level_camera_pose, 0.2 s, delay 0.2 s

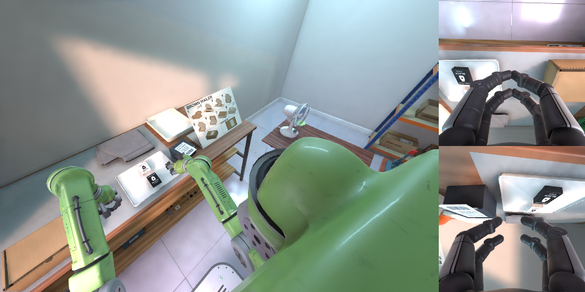R -231 616 491, -63 56 54, -63 5 -78, 31, tips 18 -23 147, 18 23 146, -18 23 146, -18 -23 146. L -435 597 260, -17 97 18, -71 0 -70, 0, tips 18 4 146, 18 -6 146, -18 -4 146, -18 6 146. Base. Head -45 45. Camera 747, 0 71 71, 100 0 0
R442654373437556554437505422031t500500500i500500500m500500500r500500500 L391649315483597518429500430000t500500500i500500500m500500500r500500500 B500500500 E500500

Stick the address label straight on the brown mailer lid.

R447654379435550557427479435033t500499500i500502500r500499500 Lt500479487i500531480m500530480r500470481
